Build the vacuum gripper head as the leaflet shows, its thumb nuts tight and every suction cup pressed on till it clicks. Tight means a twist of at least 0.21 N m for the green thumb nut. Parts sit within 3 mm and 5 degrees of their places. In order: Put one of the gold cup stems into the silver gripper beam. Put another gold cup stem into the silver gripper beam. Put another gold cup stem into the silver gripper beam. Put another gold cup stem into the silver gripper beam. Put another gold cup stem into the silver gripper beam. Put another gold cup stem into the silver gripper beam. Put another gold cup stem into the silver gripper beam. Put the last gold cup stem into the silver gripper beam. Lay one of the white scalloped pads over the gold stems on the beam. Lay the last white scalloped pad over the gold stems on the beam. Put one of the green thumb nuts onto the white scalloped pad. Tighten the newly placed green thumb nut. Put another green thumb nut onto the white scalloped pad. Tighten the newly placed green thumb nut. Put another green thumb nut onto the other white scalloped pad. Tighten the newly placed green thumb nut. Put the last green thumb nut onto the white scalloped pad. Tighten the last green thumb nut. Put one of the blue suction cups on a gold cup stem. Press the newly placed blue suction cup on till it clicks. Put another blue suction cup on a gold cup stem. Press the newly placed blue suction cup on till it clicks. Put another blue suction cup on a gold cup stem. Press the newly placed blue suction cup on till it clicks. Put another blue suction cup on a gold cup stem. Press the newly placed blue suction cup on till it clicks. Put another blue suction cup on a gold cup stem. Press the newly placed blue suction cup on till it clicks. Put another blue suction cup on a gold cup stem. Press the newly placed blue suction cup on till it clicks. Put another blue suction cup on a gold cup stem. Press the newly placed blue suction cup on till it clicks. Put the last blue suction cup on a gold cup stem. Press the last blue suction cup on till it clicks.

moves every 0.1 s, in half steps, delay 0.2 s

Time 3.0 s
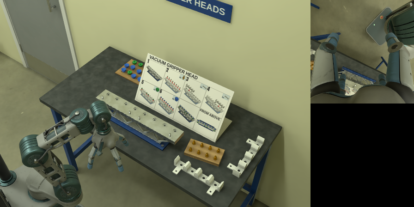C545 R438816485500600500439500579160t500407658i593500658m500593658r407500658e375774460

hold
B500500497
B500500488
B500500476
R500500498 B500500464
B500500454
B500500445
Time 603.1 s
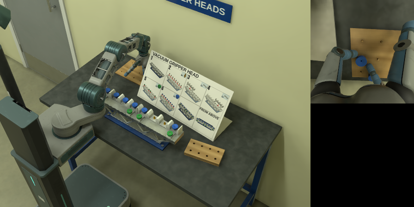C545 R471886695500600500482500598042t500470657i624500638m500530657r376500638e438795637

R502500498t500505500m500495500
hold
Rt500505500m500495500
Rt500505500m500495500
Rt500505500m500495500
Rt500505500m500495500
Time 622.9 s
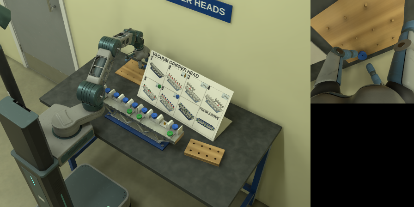C545 R471879711516597520529476593041t500470657i624500638m500530657r376500638e431788638

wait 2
R502510502500498498500t500502500m500497499
R503518505500496498500t500505498i498500502m500492497r502500502
R503522507t500502499i499500500m500497499r501500500
R505520505502498498500t500504499i498500502m500493498r502500502
R503520505t500499501i501500499m500501501r499500499
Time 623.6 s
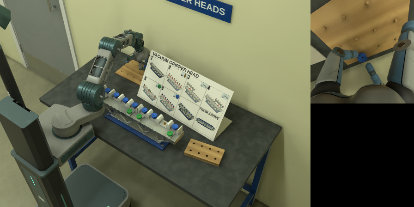C545 R471882712517596521527475593034t500473656i623500639m500526656r377500639e431790639

R504516503t500502500i499500501m500496499r501500501
R502510502t500497501i501500499m500505502r499500499
Rt500498501i501500499m500505502
Rm500505502
Rm500503501
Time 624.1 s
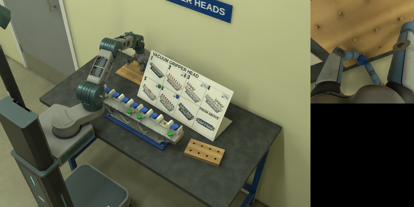C545 R472885713517596522526474593033t500474656i623500639m500526656r377500639e431792640

Rt500497501m500501500
Rt500496502m500499500
Rm500499500
Rt500495502
hold
Rt500503501m500494500
Rt500504501
Rm500494500
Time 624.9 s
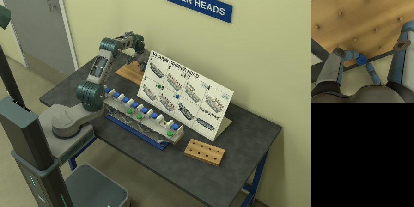C545 R472885713517596522526474593036t500473657i624500638m500529658r376500639e431792640

Rt500505500m500497500
Rt500503499m500495498
Rt500505497i497500502m500490495r502500502
Rt500507496i493500506m500485493r506500506
Rr507500506
Ri493500505m500487494r508500506
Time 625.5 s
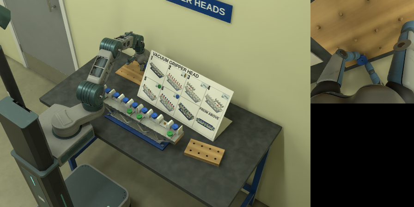C545 R472885713517596522526474593027t500478658i623500639m500524658r377500639e432792640

Ri493500505r507500506
Ri493500505r507500505
Ri493500505r507500505
Ri493500505r506500504
Ri493500504r505500503
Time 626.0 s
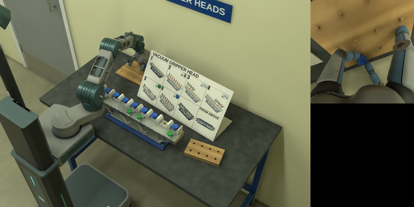C545 R472885713517596522526474593026t500478657i613500647m500523657r387500647e432792640

Ri493500504r504500502
Ri494500503r504500502
R500500500i494500503r504500502
R500496498i495500503r505500503
R499496494
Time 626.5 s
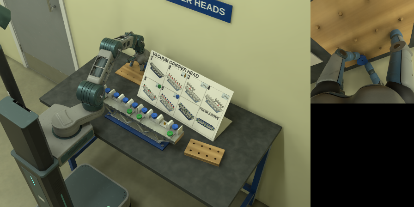C545 R472885713517596522526474593026t500478657i603500653m500523657r395500652e432792640

R498496487
R497498483
R496498479
R496500479
R499500482
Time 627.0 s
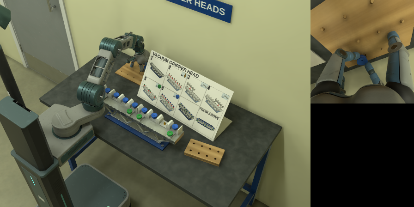C545 R472885711517596522526474593026t500478657i598500656m500523657r400500655e432790639

R498502489i501500499
R497502493
hold
R500500498i499500500
R502502498
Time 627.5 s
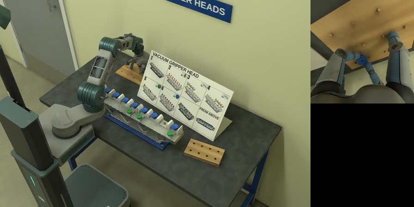C545 R471885707517596522526474593026t500478657i599500656m500523657r400500655e432788636

hold
hold
hold
Rt500503498m500494497
Rt500501500m500501500
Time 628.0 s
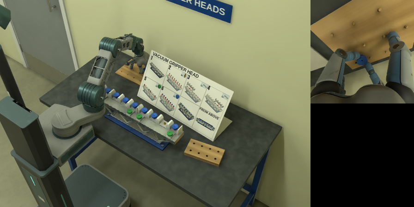C545 R471885707517596522526474593027t500478657i598500655m500523657r400500655e432788636

Rt500498500m500502500
Rt500497500m500503500
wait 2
Rt500498500
hold
R500500500498500502500t500494501i511500494m500504500r490500494
R500500502493500505500t500493501i515500491r483500489
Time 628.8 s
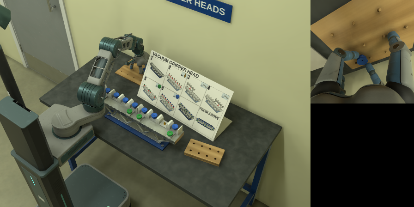C545 R471885707517596522526474593033t500475657i598500655m500527657r400500655e432788636

R502500502486500510500t500493501i515500491m500503500r483500488
R501502504481498515500t500495501i513500491r486500489
R503504505479498516500i510500493r491500492
R504504503481498515500t500501500i508500494r494500495
R502504502483500513500t500503500i506500495r496500497
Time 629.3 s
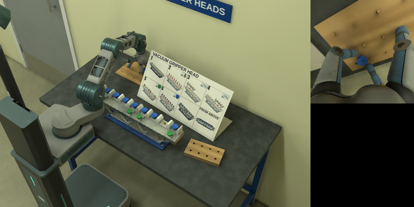C545 R471885707509599511527486595045t500467658i615500645m500530657r381500642e433792640

R502502502488500510500i505500496
R500502502493500505500
R500500500i502500498
hold
R502500498500500500500
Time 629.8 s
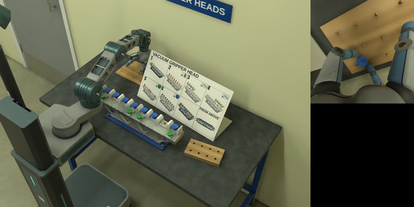C545 R471886707500600500527500596042t500469658i624500638m500530657r376500638e435803647

hold
R500500500
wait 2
Rt500506500m500495500
hold
Rt500506500m500495500
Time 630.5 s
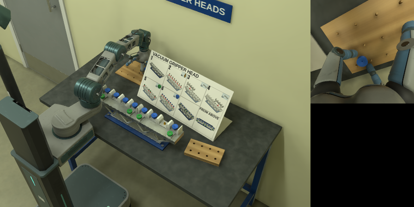C545 R471886707500600500527500596042t500469658i624500638m500530657r376500638e435803647

R502500500t500506500m500495500
Rt500506500m500495500
R500500500t500506499m500495500
Rt500504498m500494498
Rt500511494i498500502m500483491r503500502
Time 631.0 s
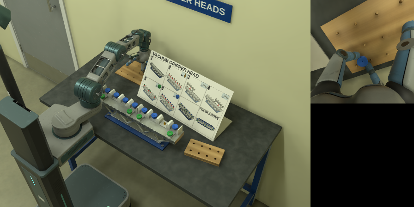C545 R472886707500600500527500596027t500478658i624500638m500524658r376500638e435804647

Rt500517490i495500504m500472484r506500505
Rt500519489i493500506m500470482r507500506
Rt500519490i493500505r507500505
Ri493500505r507500505
Ri493500505m500470482r507500505
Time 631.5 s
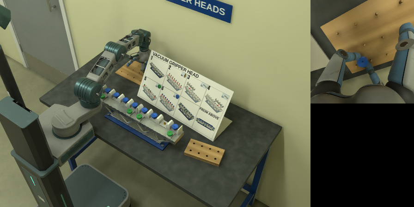C545 R471886707500600500527500596023t500481656i619500642m500522657r382500643e435804647

Ri493500505r507500505
Ri494500504r507500505
Ri494500504r507500504
Ri494500504r507500504
Ri494500503r508500504
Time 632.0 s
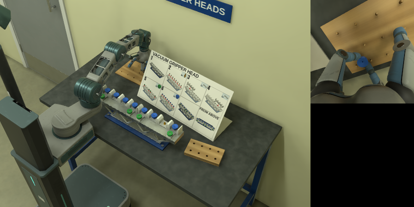C545 R471886707500600500527500596023t500481657i609500649m500522657r392500650e435804647

Ri494500503r508500504
R500498500t500518491i494500503
R500486500
R500474500
R500468500i497500502
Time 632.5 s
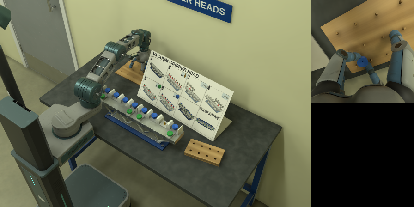C545 R471886707500600500527500596023t500481657i601500654m500522657r402500655e435804647

R500466500
R496466499
R491468496
R479468492
R466466487e488460477
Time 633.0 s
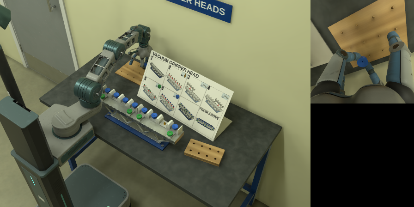C545 R471877707500600500527500596023t500481657i598500656m500522657r403500656e434800646

R445462479e480444468
R426460471
R415458467
R411456464
R414456461
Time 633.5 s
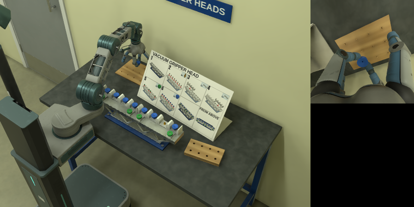C545 R458868702501600501527499596023t500481657i597500656m500522657r403500656e429787639

R415456457
R420454450
R425452443498498502500
R436450433
R443452428
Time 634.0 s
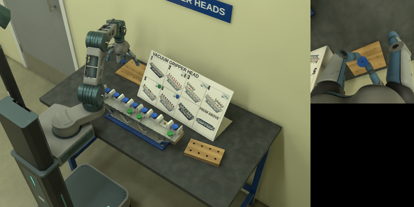C545 R436856691501600501527499596023t500481657i597500656m500522657r403500656e418770626

R450452421
R457454416
R478460412
R504468407
R530476406
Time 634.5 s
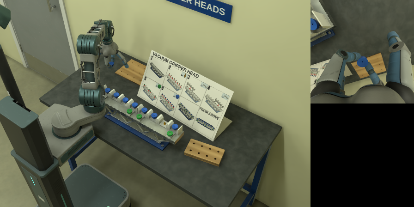C545 R422844671501600501527499596023t500481657i597500656m500522657r403500656e411759604

R550482412t500517491m500470481
R561488416
R565492417
R567494417
R569494418
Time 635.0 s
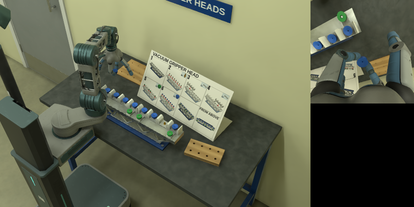C545 R432839647500600500526499596022t500480657i597500656m500522657r403500656e412756582

R569494418
R567492417e504502450
R567494417
R567494417
R566494421
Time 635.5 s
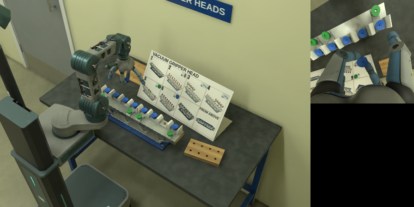C545 R450837625500600500526500596022t500480657i597500656m500522657r403500656e412756567

R566494421
R567494419
R567494419
R569494420
R569496420
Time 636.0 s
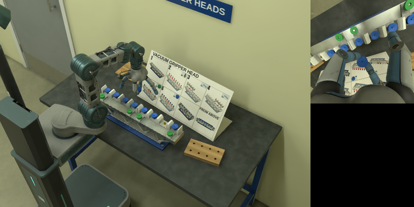C545 R468836604500600500526500596022t500480657i597500656m500522657r403500656e413756559

R569500420498498500500
R569502420
R570504422
R569506426
R559512436
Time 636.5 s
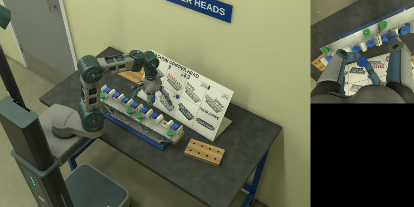C545 R486836583499600500525500597022t500480657i597500656m500522657r403500656e419757556

R549520448
R531532465
R518540481
R508544489
R505544493
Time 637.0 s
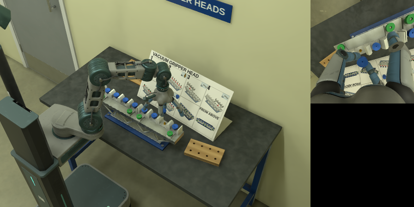C545 R498841569499600500525501597022t500480657i597500656m500521657r403500656e429760554

R503540496
R500534500
R498530502
R498526500
R500516500
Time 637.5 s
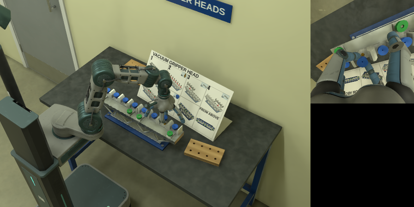C545 R499851567500600499526501597022t500480657i597500656m500521657r403500656e433761554

hold
hold
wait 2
R500502502t500520489m500466478
R502504502t500521489m500466477
R502506502
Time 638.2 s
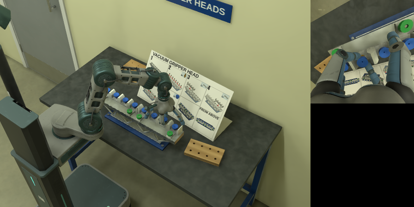C545 R499854567500600499526501597022t500480657i597500656m500521657r403500656e434761554

R502504502m500465477
Re502502492
hold
R500500498
hold
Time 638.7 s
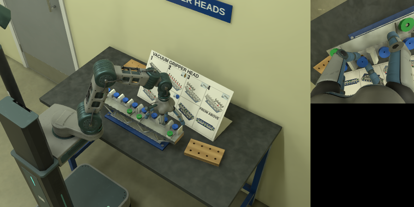C545 R499855568500600499526501597022t500480657i597500656m500521657r403500656e435762554

hold
R500500500
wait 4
R500502502
R500504502
R500504500
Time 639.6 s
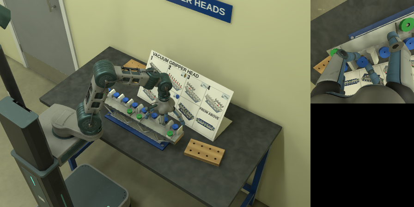C545 R500856568500600499526501597022t500480657i597500656m500521657r403500656e435762554

R500506500
R500506500
hold
hold
hold
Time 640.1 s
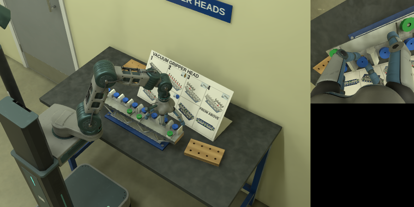C545 R500856568500600499526501597022t500480657i597500656m500521656r403500656e435762554

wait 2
R500506500
R500510500
R500510500502500500500
R498512500
hold
R500512502
hold
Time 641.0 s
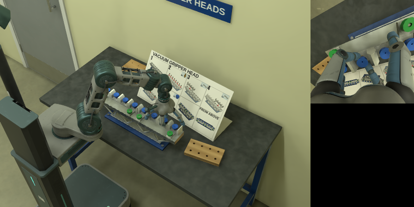C545 R499857568500600500525500597022t500480657i597500656m500521656r403500656e435762553

hold
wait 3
R500504502
R500502502t500516492m500473484
R500500500t500506498m500490496
R500498500t500499500m500501500
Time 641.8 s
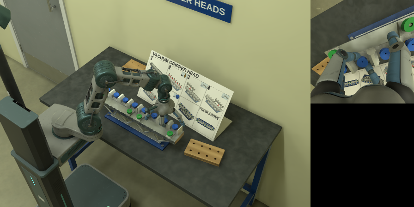C545 R499858568500600500526500597022t500480657i597500656m500521656r403500656e436762553

R500494502t500497500m500503500
R500490502t500495499m500505499
R500484500t500494500i513500493m500506500r487500493
R500478498t500494500i518500490r482500489
R500476500t500497501i520500487m500502501r481500488
R500476500t500504500i517500487m500496501r482500487
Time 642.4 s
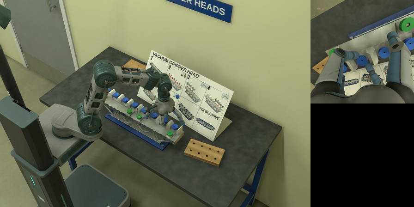C545 R499856568500600500526500597033t500474657i599500655m500526656r401500655e435762553

R500482500t500505500m500491500
R500490500t500505500m500495500
R500496500t500505500i503500497m500495500
Rt500501500m500499500
Rt500505498i499500500m500491497r501500501
